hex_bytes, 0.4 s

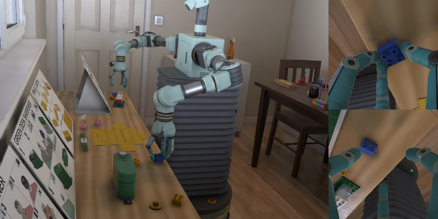R -250 520 2226, 1 100 0, 94 -1 34, 76, tips 0 -46 147, 40 23 147, -40 23 147. L 32 572 1270, 0 100 -1, -91 0 -41, 19, tips 0 35 147, 5 -6 146, -6 -6 146. Base. Camera 598, 2 29 96, 100 -7 0

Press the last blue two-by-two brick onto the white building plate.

8008008008008008007648008008008008008008008008007AB7F86158027FE81BF8A800800800800800800800800800800800800
